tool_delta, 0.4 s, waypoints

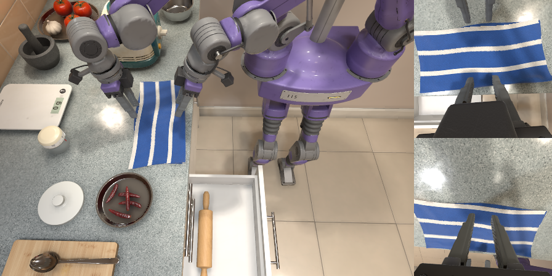R -216 605 453, 15 99 0, -2 0 100, 29. L -89 602 456, -37 93 -1, -3 0 100, 33. Camera 1090, -2 86 51, 100 2 0

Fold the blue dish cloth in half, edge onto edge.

R497493538500500500511 L484497534500500500500
